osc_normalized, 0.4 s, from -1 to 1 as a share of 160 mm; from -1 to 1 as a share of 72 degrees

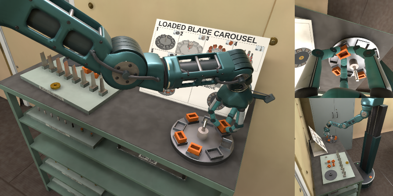R 397 -500 57, 0 -1 -100, -89 45 0, 25, tips 0 -20 152, 17 10 152, -20 12 152. Base. Camera -165 -396 523, 77 22 -59, 30 -95 4

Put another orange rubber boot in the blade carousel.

[-0.005, -0.014, -0.060, 0.000, 0.000, 0.000, 0.86, 0.000, 0.000, 0.000, 0.000, 0.000, 0.000, 0.000, 0.000, 0.000, 0.000, 0.000, 0.000]
